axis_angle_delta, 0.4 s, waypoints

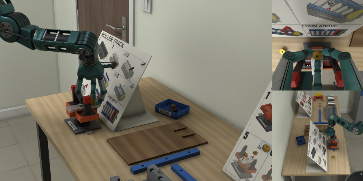R 298 -399 93, 0 -1 -100, -82 -57 1, 30, tips 0 -24 152, 20 12 152, -20 11 152. Base. Camera -614 -1254 646, 75 54 -38, 59 -81 1

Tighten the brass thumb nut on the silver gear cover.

position: 0.1 0.1 0.1; rotation: 0.02 0.01 1.00 35.2; gripper: 3.3; thumb: 0.0 -0.1 0.0; index: 0.1 0.0 0.0; middle: -0.2 0.1 0.0
base: 0.0 0.0 0.0
